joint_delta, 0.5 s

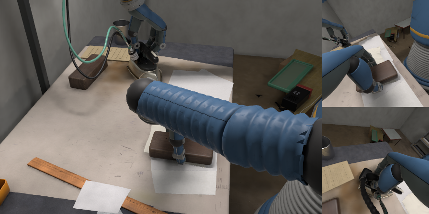R joints 100 2 49 27 -60 -103 161, 844 -263 900, 21 9 -97, -76 -61 -22, 6, tips 31 59 196, 36 95 198, 7 88 199, -22 88 192. L joints 99 45 67 91 -44 -57 -60, 606 191 834, -18 -3 -98, -2 100 -2, 82, tips 27 -20 198, 37 -127 200, 7 -128 199, -22 -129 194. Torso joints 190. Camera 532 898 1497, 16 -79 -60, -98 -19 0

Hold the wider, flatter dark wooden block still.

R519511502526504508509494t497525490i500487495m501489495r500498499 L500501500502499502500485t501463494i500521498m500512498r500505499
